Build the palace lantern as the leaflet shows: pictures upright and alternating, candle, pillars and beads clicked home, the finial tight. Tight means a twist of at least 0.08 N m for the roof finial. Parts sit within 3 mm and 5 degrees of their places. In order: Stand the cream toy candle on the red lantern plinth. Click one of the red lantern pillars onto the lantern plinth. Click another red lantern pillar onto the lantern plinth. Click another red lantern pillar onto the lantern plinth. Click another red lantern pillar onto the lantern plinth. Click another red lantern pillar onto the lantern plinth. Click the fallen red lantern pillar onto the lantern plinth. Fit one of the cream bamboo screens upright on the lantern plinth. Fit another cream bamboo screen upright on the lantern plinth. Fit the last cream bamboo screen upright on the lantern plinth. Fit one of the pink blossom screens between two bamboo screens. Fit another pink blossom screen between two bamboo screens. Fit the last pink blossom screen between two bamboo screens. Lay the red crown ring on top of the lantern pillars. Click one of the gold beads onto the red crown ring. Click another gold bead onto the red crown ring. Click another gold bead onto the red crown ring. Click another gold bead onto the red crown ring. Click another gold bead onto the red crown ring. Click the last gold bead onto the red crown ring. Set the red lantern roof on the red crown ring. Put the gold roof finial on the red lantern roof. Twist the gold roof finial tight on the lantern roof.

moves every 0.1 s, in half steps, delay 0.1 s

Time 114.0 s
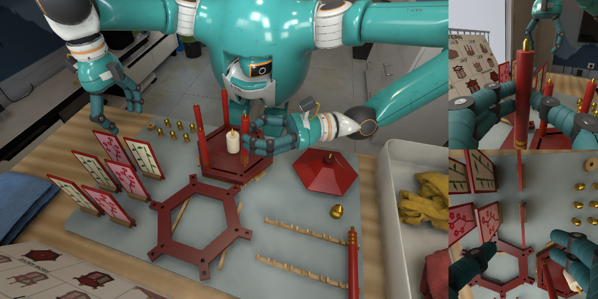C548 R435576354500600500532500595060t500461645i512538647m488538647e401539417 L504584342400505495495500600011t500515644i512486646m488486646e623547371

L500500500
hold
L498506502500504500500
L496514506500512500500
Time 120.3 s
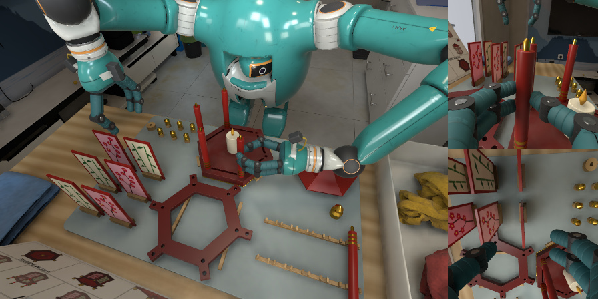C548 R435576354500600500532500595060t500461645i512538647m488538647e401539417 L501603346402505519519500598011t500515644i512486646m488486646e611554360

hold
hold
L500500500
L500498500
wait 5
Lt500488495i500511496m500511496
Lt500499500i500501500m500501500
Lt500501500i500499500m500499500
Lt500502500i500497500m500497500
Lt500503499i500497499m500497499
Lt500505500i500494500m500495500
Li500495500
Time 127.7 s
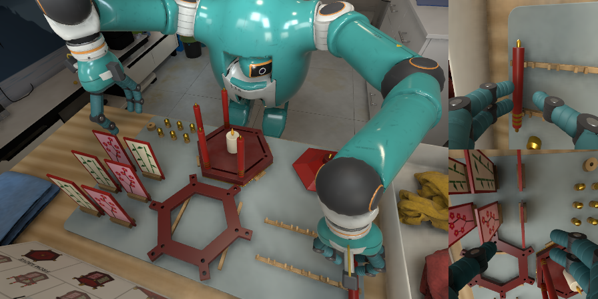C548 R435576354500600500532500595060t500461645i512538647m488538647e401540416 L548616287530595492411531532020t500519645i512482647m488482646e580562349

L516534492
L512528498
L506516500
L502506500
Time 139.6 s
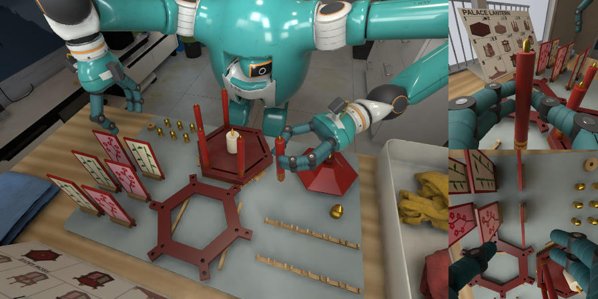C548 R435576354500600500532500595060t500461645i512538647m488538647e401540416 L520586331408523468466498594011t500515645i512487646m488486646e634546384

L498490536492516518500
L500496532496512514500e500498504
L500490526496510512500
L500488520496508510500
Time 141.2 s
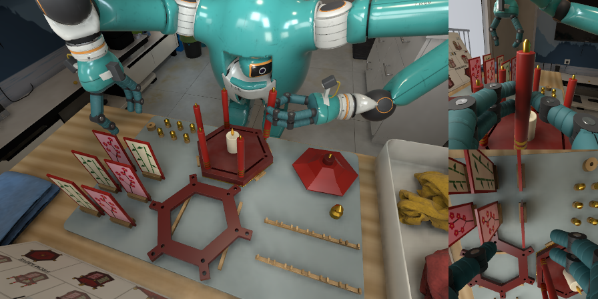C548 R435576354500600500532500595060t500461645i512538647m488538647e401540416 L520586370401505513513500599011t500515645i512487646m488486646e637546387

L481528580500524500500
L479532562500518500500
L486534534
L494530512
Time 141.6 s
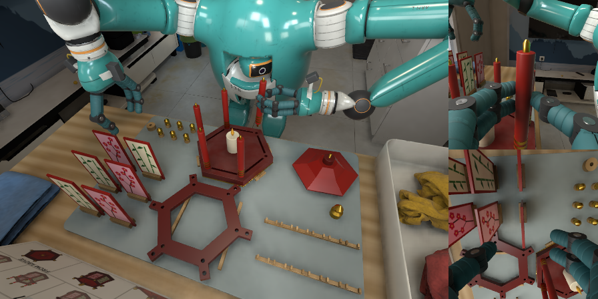C548 R435576354500600500532500595060t500461645i512538647m488538647e401540416 L516592386404504529529500596011t500515645i512487646m488486646e632547380

L500524502
L500520500
L500514498
L500508498
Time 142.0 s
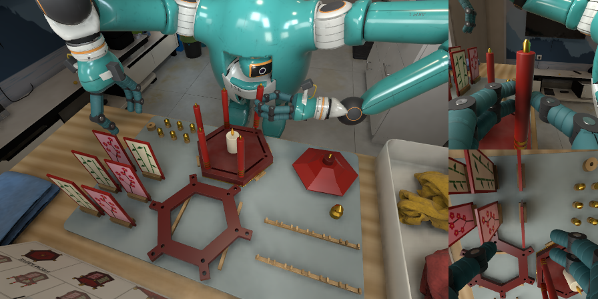C548 R435576354500600500532500595060t500461645i512538647m488538647e401540416 L515597387404505529529500596011t500515645i512487646m488486646e630549377

L500502500500500498500
L500500500
hold
hold
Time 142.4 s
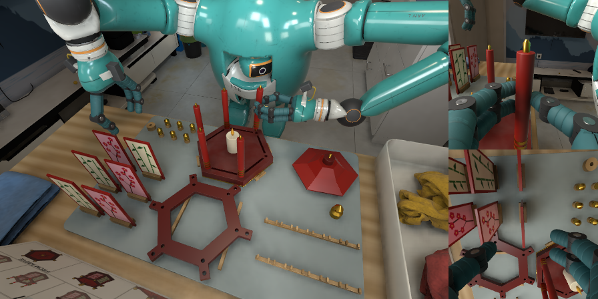C548 R435576354500600500532500595060t500461645i512538647m488538647e401540416 L515598386405505529529499596011t500515645i512487646m488486646e630549377

L500502500
L500504500
L500506500
L500504500500500498500
L500502500
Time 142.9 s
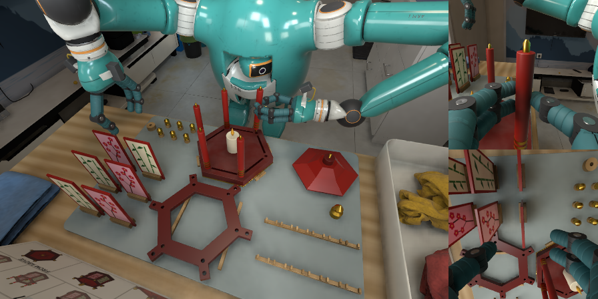C548 R435576354500600500532500595060t500461645i512538647m488538647e401540416 L515598386405505529529500596011t500515645i512487646m488486646e630549377

hold
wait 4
L500502500
L500504500
L500504498
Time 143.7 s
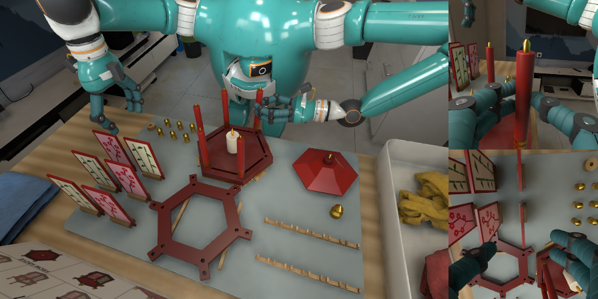C548 R435576354500600500532500595060t500461645i512538647m488538647e401540416 L516599386405506529529499596011t500515645i512487646m488486646e630549377

L500504500
L500504500
hold
L500504500
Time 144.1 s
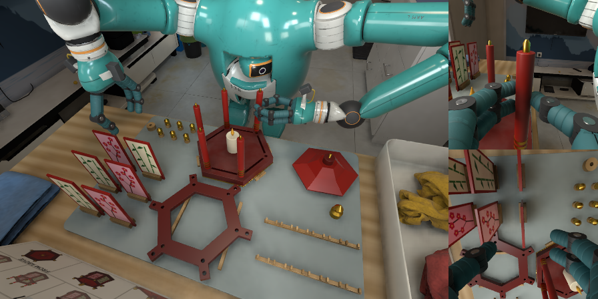C548 R435576354500600500532500595060t500461645i512538647m488538647e401540416 L516600386405506529529499596011t500515645i512487646m488486646e629550376

hold
L500502500
L500502500
L500504500
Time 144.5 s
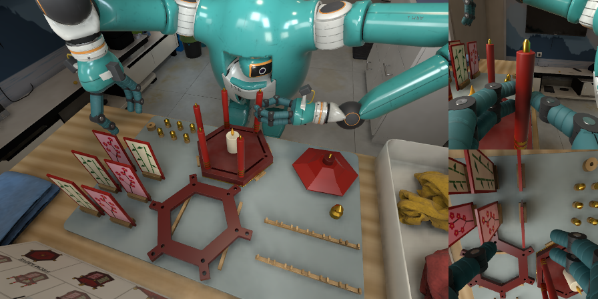C548 R435576354500600500532500595060t500461645i512538647m488538647e401540416 L516600386405506529529499596011t500515645i512487646m488486646e629550376

L500504500
L500504500
hold
hold
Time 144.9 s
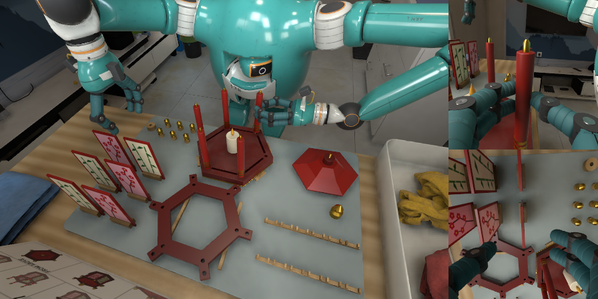C548 R435576354500600500532500595060t500461645i512538647m488538647e401540416 L516601386405506529529499596011t500515645i512487646m488486646e629550376

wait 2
L500502500
L500504500
L500504500
L500504500
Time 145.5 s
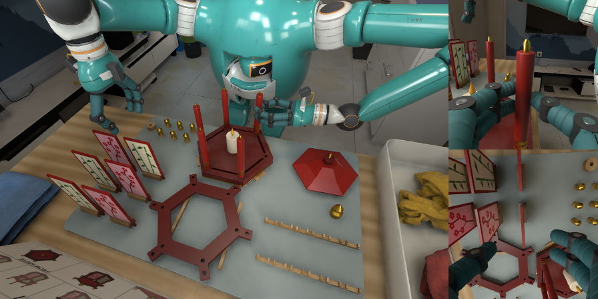C548 R435576354500600500532500595060t500461645i512538647m488538647e401540416 L516602386405506529529499596011t500515645i512487646m488486646e629550375

L500504500
L500504500
L500506500
hold
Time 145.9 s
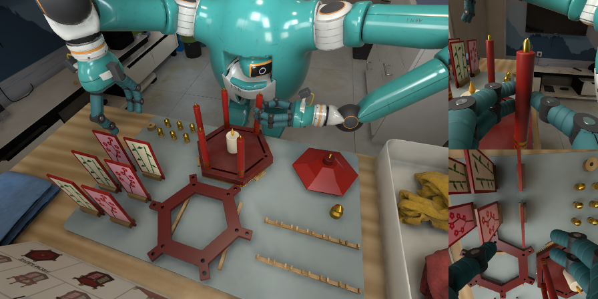C548 R435576354500600500532500595060t500461645i512538647m488538647e401540416 L516603386405506529529499596011t500515645i512487646m488486646e628551375

L500504500
L500504500
L500506500
L500506500
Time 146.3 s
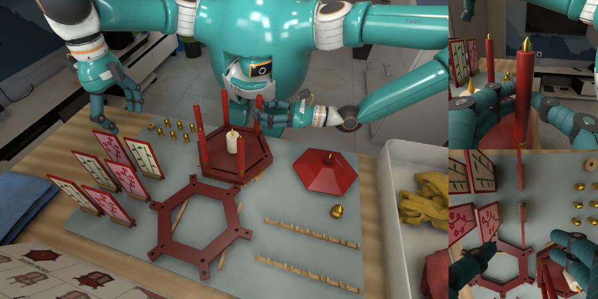C548 R435576354500600500532500595060t500461645i512538647m488538647e401540416 L515603386405506529529499596011t500515645i512487646m488486646e628551374

hold
L500500500500500500500
L502500498
hold
hold
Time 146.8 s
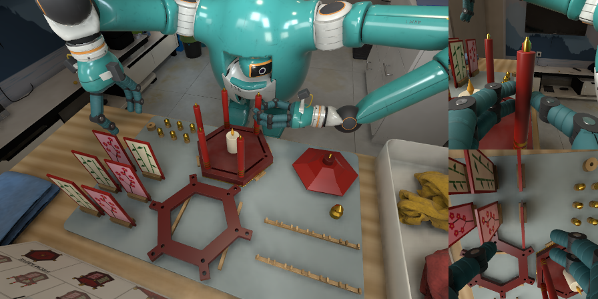C548 R435576354500600500532500595060t500461645i512538647m488538647e401540416 L515603387405506530530499596011t500515645i512487646m488486646e628552374

hold
hold
hold
L502498498
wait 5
L500500500
hold
hold
hold
Lt500485494i500513495m500514495
Lt500497499i500502499m500503499
Lt500501500i500499500m500499500
Lt500502500i500498500m500498500
Lt500503500i500497500m500497500
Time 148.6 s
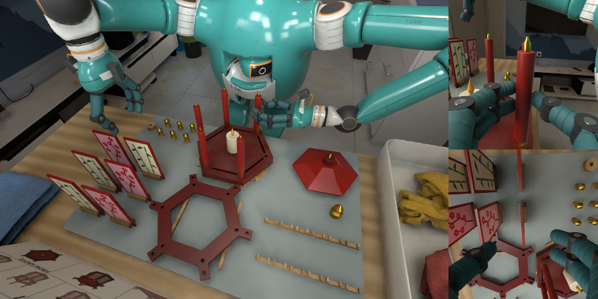C548 R435576354500600500532500595060t500461645i512538647m488538647e401540416 L515603387405506529529499596015t500517645i512485647m488485647e628552374

Lt500506500i500493500m500493500
Lt500513500i500488500m500488500
Lt500509500
hold
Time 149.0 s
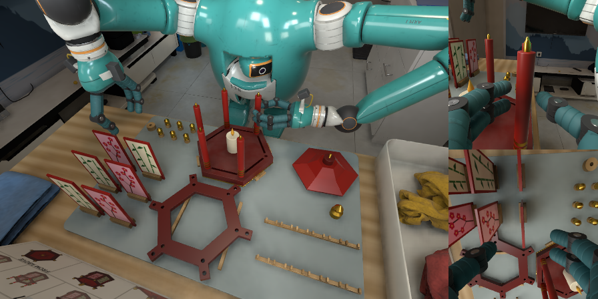C548 R435576354500600500532500595060t500461645i512538647m488538647e401540416 L515603387405506529529499596032t500526645i512477647m488476647e628552374

hold
L504498498t500501500
L512490494
L522478492
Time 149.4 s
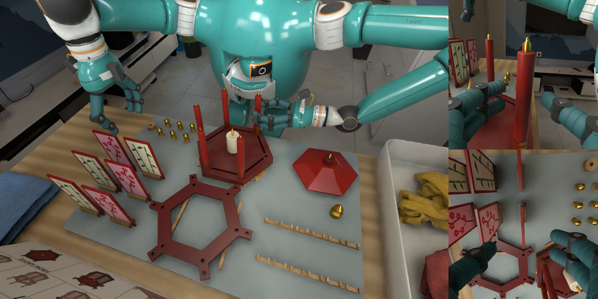C548 R435576354500600500532500595060t500461645i512538647m488538647e401540416 L516602386405506529529499596040t500529645i512472647m488472647e629551375

L528464490498500498500
L528460490498500496500
L518470492
L508482494500502498500
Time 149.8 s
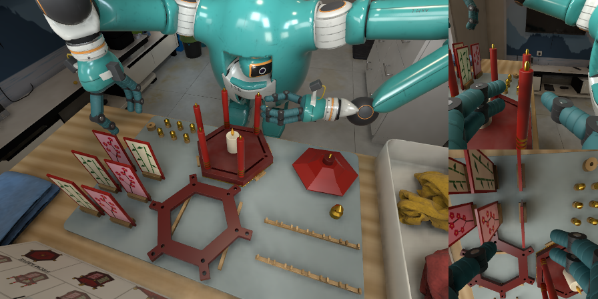C548 R435576354500600500532500595060t500461645i512538647m488538647e401540416 L522595384405508529529500596040t500529645i512472647m488472647e635547385

L504486494500502496500
L504486494
L504486498498500498500
L504486498498502496500
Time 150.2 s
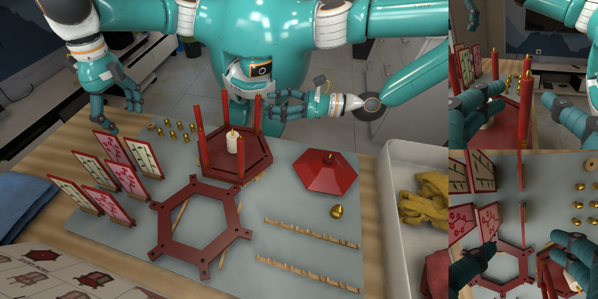C548 R435576354500600500532500595060t500461645i512538647m488538647e401540416 L522593383405510530530500595040t500529645i512472647m488472647e637546387

L504484494
L504484492500500498500
L504486496498500498500
L504486498498500496500
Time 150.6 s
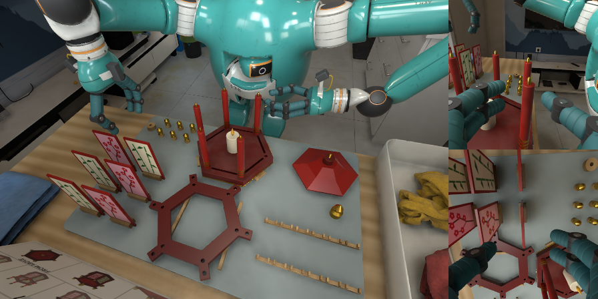C548 R435576354500600500532500595060t500461645i512538647m488538647e401540416 L523590382406513530530500595040t500529645i512472647m488472647e638546390

L504486496
L506488494500500496500
L506484494498502494500
L510464490496502492500
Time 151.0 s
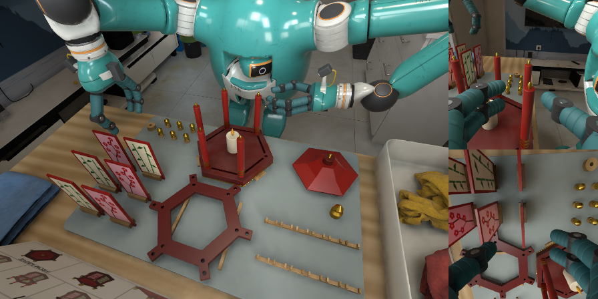C548 R435576354500600500532500595060t500461645i512538647m488538647e401540416 L524587381406515530531500595040t500529645i512472647m488472647e639545393

L514442486496504488500
L514446488496504488500
L508464492498502492500
L504482496498502496500
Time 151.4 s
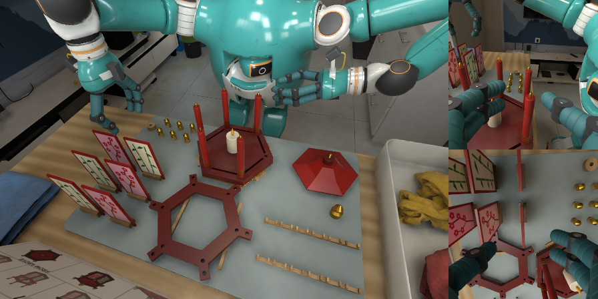C548 R435576354500600500532500595060t500461645i512538647m488538647e401540416 L527578379408524532532500595040t500529645i512472647m488472647e639537398

hold
hold
hold
B498500500
B491500500
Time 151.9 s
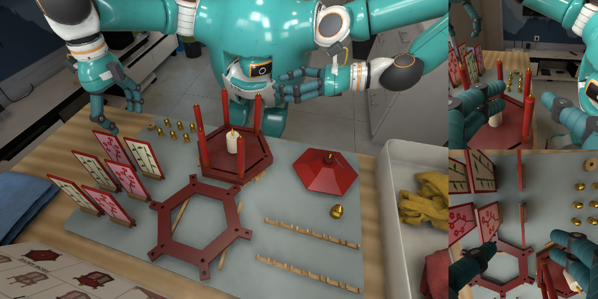C548 R435576354500600500532500595060t500461645i512538647m488538647e401540417 L527576378409525532533500594040t500529645i512472647m488472647e638534399

B481500500
B470500500
B460500500
B451500500
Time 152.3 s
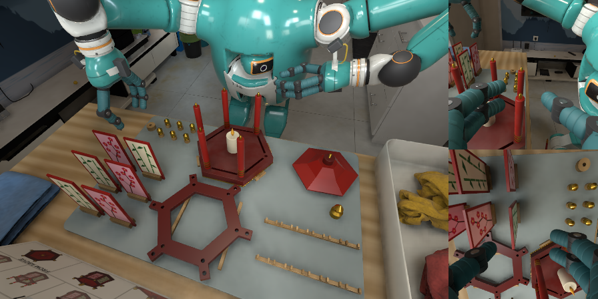C548 R437577360500600501532499595060t500461645i512538647m488538647e403540423 L529577385409525532533500594040t500529645i512472647m488472647e641535406

B444500500
B439500500
B435500500
B432500499
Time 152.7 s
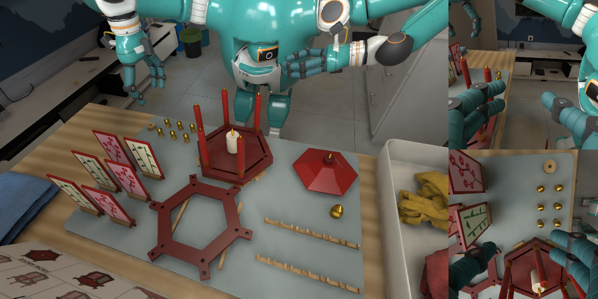C548 R445576382500600501532500595060t500461645i512538647m488538647e411540445 L537576407409525532533500594040t500529645i512472647m488472647e648535428

B432500499
B434500500
B436500500
B441500500
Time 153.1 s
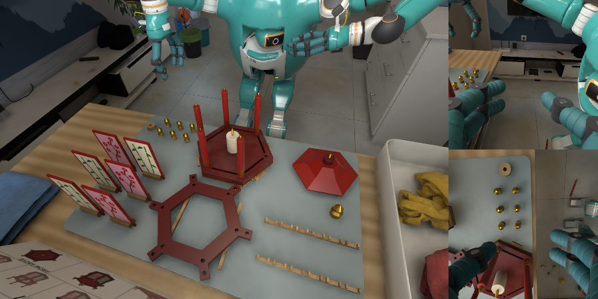C548 R455576414500600500532500595060t500461645i512538647m488538647e423540479 L548576438409525532533500594040t500529645i512472647m488472647e660534462

B448500500
B455500500
B464500500
B474500500
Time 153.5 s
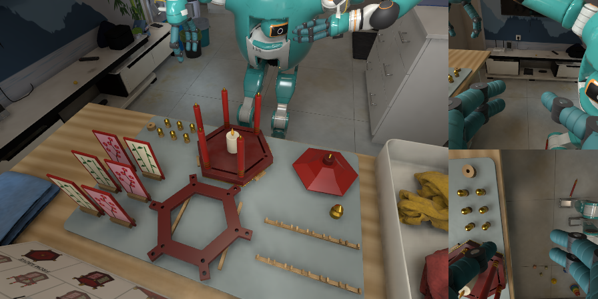C548 R462576434500600500532500595060t500461645i512538647m488538647e429540498 L555576459409525532533500594040t500529645i512472647m488472647e667534480

B485500500
hold
hold
hold
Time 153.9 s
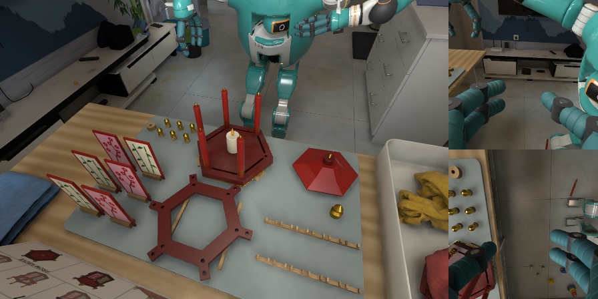C548 R464576440500600500532500595060t500461645i512538647m488538647e430540502 L557576464409525532533500594040t500529645i512472647m488472647e668534484

hold
hold
hold
hold
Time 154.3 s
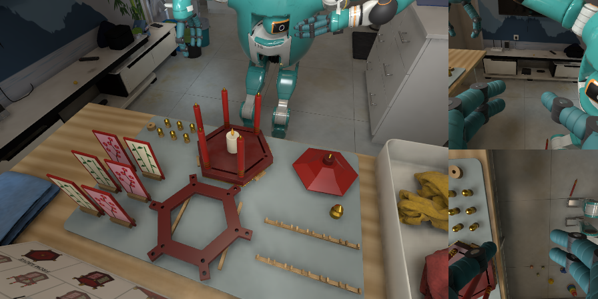C548 R464576439500600500532500595060t500461645i512538647m488538647e430540502 L557576464409525532533500594040t500529645i512472647m488472647e668534484

hold
L500498498
L496496494500496502500
L492490484502492504500
L488484474502488506500
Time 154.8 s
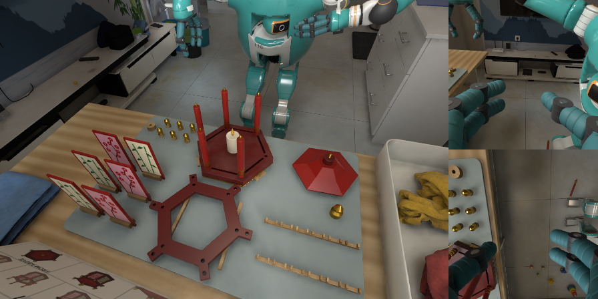C548 R464576439500600500532500595060t500461645i512538647m488538647e430540502 L556575462407523530531500595040t500529645i512472647m488472647e668535484

L486478462502482510500
L484474452504476512500
L481470442506472512500
L483466434506468512500
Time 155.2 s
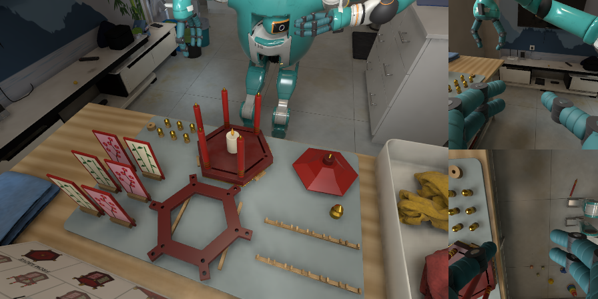C548 R464576439500600500532500595060t500461645i512538647m488538647e430540502 L552570452402515515515499599040t500529645i512472647m488472647e668536483

L487466424508464512500
L491468418512460512500
L495474414516460510500
L499480410520458506500
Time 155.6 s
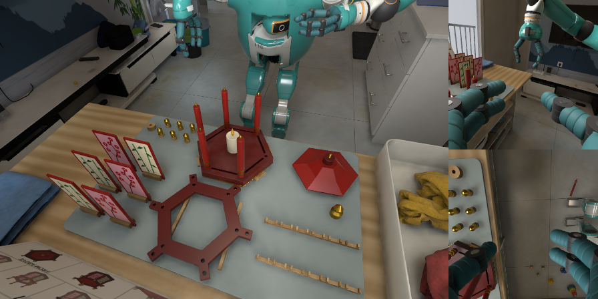C548 R464576439500600500532500595060t500461645i512538647m488538647e430540502 L550563436401508491491492599040t500529645i512472647m488472647e668538482

L505490406524456502500
L515500406526454496500
L523512412526454488500
L527518420526458484500
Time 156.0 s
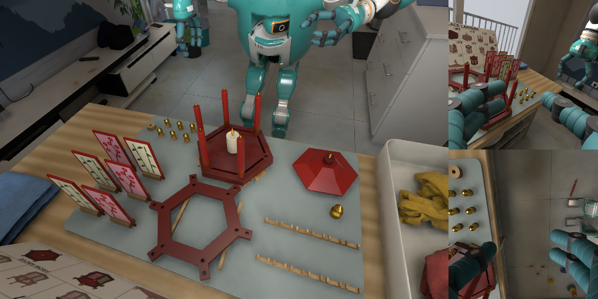C548 R464576439500600500532500595060t500461645i512538647m488538647e430540502 L553563413410516459456474586040t500529645i512472647m488472647e668541478

L529524434528462480500
L533532450534466476500
L534538470538472474500e492500484
L532540488538478472500
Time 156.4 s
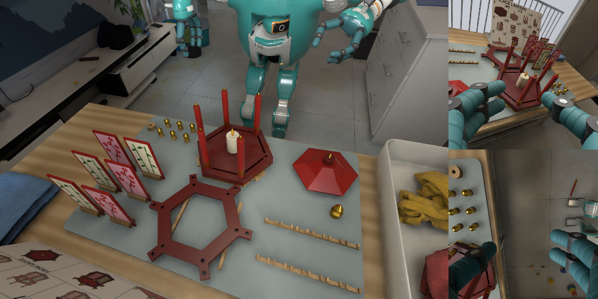C548 R464576439500600500533500595060t500461645i512538647m488538647e430539502 L560570402427541445432465565040t500529645i512472647m488472647e666543474

L534540500540482470500
L538546508540486468500e486498482
L544538512536488466500
L550532515534488464500
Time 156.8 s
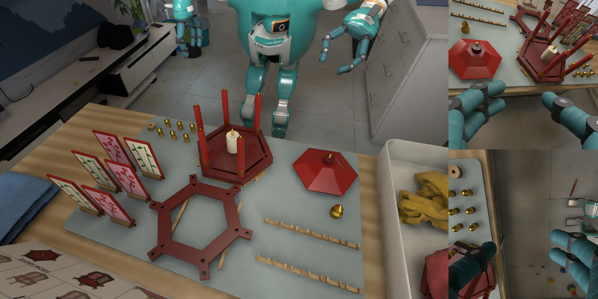C548 R464577439500600501532500595060t500461645i512538647m488538647e430539502 L567579403442566452420466549040t500529645i512472647m488472647e665543471

L554526521534490464500e486492484
L552520525532492466500
L548512529530494466500
L546506532528496468500e486490486
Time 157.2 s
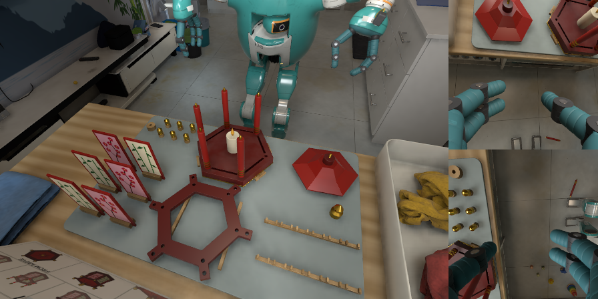C548 R464576439500600500532500595060t500461645i512538647m488538647e430539502 L579584408465588467409478536040t500529645i512472647m488472647e662542468

L544498534526498472500
L540494534526500474500
L536492532524500476500
L532490528520500480500
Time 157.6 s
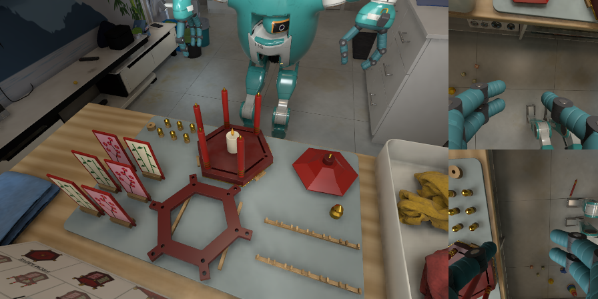C548 R464576439500600500532500595060t500461645i512538647m488538647e430539502 L589584416485598485406490532040t500529645i512472647m488472647e659540466

L528488526516502482500e492488496
L524488522514502486500
L518488518512500488500
L514494512510500492500
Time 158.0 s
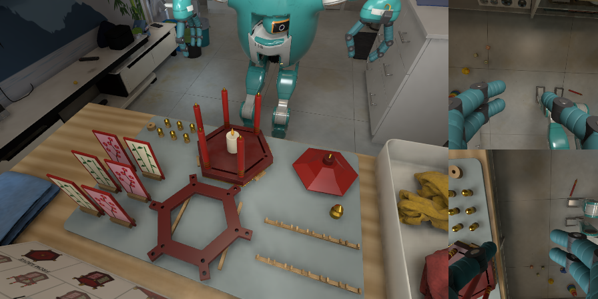C548 R464576439500600500532500595060t500461645i512538647m488538647e430539502 L595581422498600498405499532040t500529645i512472647m488472647e657538464

L508496506
L504498504502500498500
L500498502
hold
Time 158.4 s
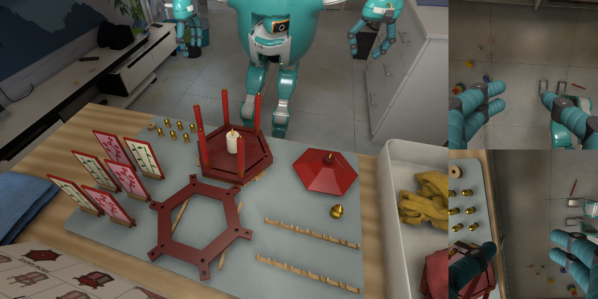C548 R464576439500600500532500595060t500461645i512538647m488538647e430539502 L597581423500600500405500532040t500529645i512472647m488472647e657538464

hold
R496508508500508500500t500502500i500498500m500498500
R492516518500518500500t500510500i500490500m500490500
R486524528500528500500t500512500i500488500m500488500
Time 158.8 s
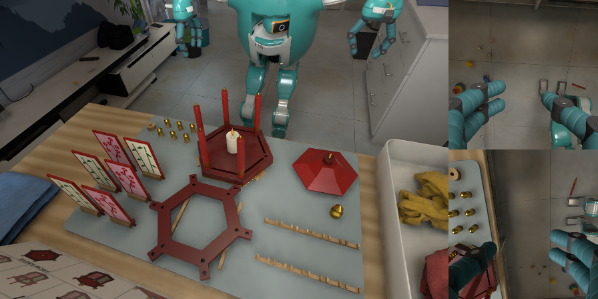C548 R463578441500600500538500592055t500464645i512536647m488535647e429540504 L596581423500600500405500532040t500529645i512472647m488472647e657538464

R482528534500534500500t500502500i500498500m500498500
R480532536500538500500t500511497i500491498m500491498
R482532536500538500500t500502500i500497500m500498500
R482532536500538500500t500512497i500489498m500490498
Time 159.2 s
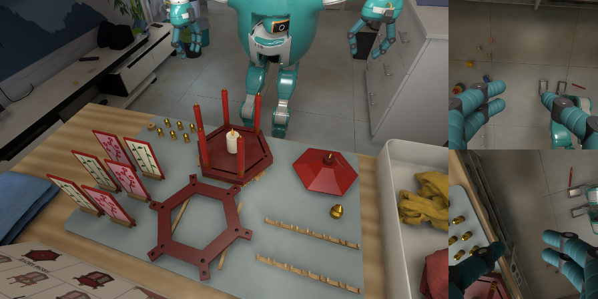C548 R460585448500600500562500579035t500474644i512526646m488526646e422543511 L596581423500600500405500532040t500529645i512472647m488472647e657538464

R482532536500538500500t500499502i500499501m500499501
R480532536500536500500t500506499i500494499m500495499
R482532536500536500500t500496502i500503501m500502501
R482532536500538498500e482500540
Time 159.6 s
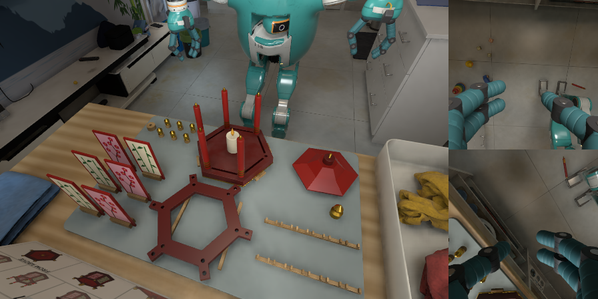C548 R456591455499600500579501562027t500478644i512522646m488522646e418544517 L596581423500600500405500532040t500529645i512472647m488472647e657538464

R482532536502538498500t500496501 Le498498500
R482530536502536500500
R482530536500536500500m500501500
R482534536500538500500
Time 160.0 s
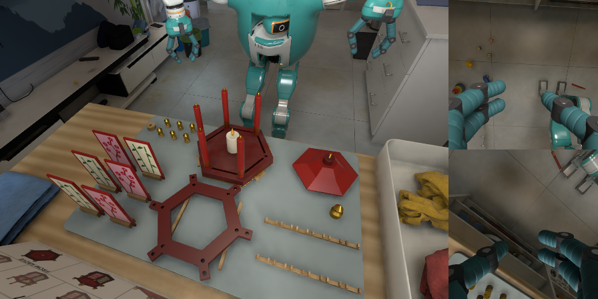C548 R452598464500600500594500534034t500474645i512525647m488524647e414545528 L596581423500600500405500532040t500529645i512472647m488472647e657538464

R480532536500538500500
R480532536500536500500
R482532536500536500500
R482532536500538500500
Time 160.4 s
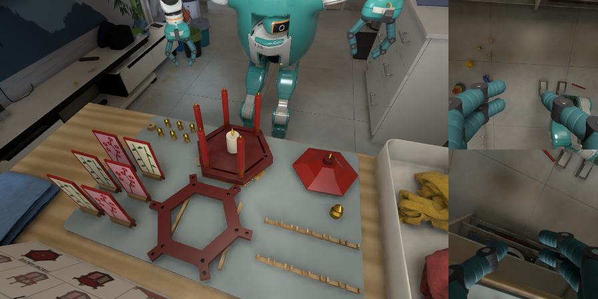C548 R448605472500600500600500507034t500474645i512525647m488525647e411546537 L596581423500600500405500532040t500529645i512472647m488472647e657538464

R482534534500538500500
R486536532500536500500
R490538532500536500500
R496540530500538500500
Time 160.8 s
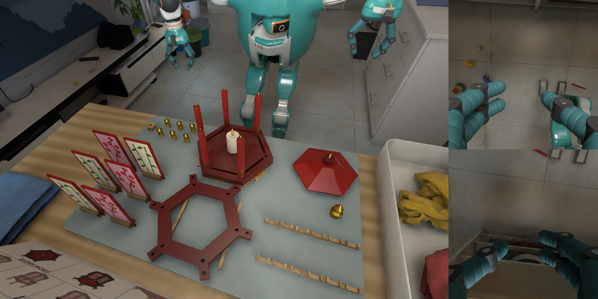C548 R445612478500600500598500482034t500474645i512525647m488525647e410547543 L596581423500600500405500532040t500529645i512472647m488472647e657538464

R500544530500538500500
R500544528500536500500
R498544528500536500500
R498544528500538500500
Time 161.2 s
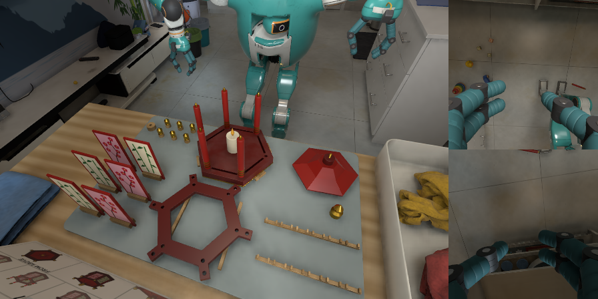C548 R445623485500600500588500452034t500474645i512525647m488525647e409548549 L596581423500600500405500532040t500529645i512472647m488472647e657538464

R498544528500538500500
R500544526500536498500
R498544526500538498500
R498544526500538500500
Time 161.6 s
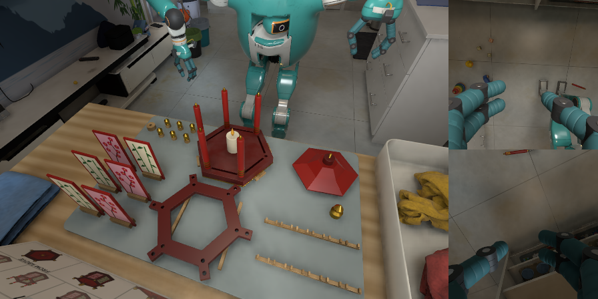C548 R444631491500600500574500432034t500474645i512525647m488525647e409549552 L596581423500600500405500532040t500529645i512472647m488472647e657538464

R498544528500536500500
R500544528500536500500
R500542526500536500500
R500544526500538500500
